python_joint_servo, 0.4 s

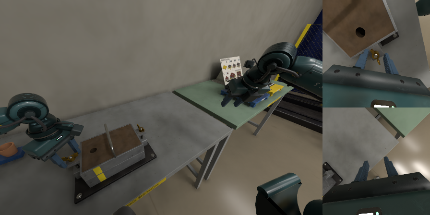R joints 119 88 -94 121 -95 94 49, 403 -414 241, 42 -12 -90, -29 -96 -1, 44. L joints 83 53 -76 113 -90 99 -60, 417 220 122, 0 -1 -100, -87 49 -1, 44. Torso joints 377. Base. Camera 115 -25 475, 80 -24 -55, -28 -96 0
right.servo_j([2.079, 1.530, -1.639, 2.113, -1.666, 1.637, 0.847])
right.gripper.move(0.044)
left.servo_j([1.443, 0.933, -1.324, 1.981, -1.579, 1.724, -1.043])
left.gripper.move(0.044)
torso.move(0.377)
base.move(0.000, 0.000, 0.000)

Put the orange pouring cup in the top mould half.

right.servo_j([2.079, 1.529, -1.639, 2.113, -1.666, 1.637, 0.848])
left.servo_j([1.481, 0.947, -1.293, 1.949, -1.542, 1.762, -1.024])
left.gripper.move(0.072)
